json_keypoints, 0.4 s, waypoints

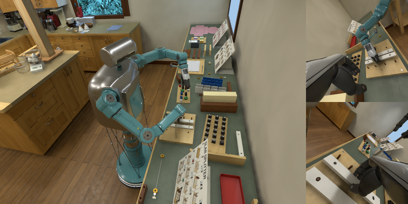R 427 46 912, -2 2 -100, -1 100 2, 22, tips 15 26 124, 21 63 125, 3 63 125. L 448 223 1101, 0 0 -100, -51 86 0, 39, tips 15 -20 125, 21 -73 126, 4 -73 125. Base. Camera 563 -918 1893, -25 73 -63, 96 25 -9
{"right": {"points": [429.4, 43.4, 1031.8, 427.5, 25.2, 911.3, 426.9, 67.1, 912.3], "thumb": [15.0, 26.1, 124.2], "index": [21.1, 62.7, 125.4], "middle": [3.2, 63.1, 125.2]}, "left": {"points": [448.2, 222.8, 1221.3, 433.3, 248.4, 1101.4, 463.0, 197.7, 1101.2], "thumb": [15.1, -19.5, 124.7], "index": [20.8, -73.2, 125.7], "middle": [4.3, -73.4, 124.9]}, "base": [0.0, 0.0, 0.000]}

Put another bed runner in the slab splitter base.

{"right": {"points": [430.3, 43.8, 1027.3, 428.3, 32.8, 907.1, 427.9, 60.2, 907.7], "thumb": [17.2, 53.1, 115.2], "index": [19.8, 45.3, 119.3], "middle": [3.7, 54.2, 121.2]}, "left": {"points": [448.1, 222.7, 1221.4, 433.2, 248.5, 1101.4, 463.0, 197.5, 1101.3], "thumb": [15.0, -19.8, 124.7], "index": [20.7, -73.0, 125.7], "middle": [4.3, -73.1, 124.9]}, "base": [0.0, -0.2, 0.000]}
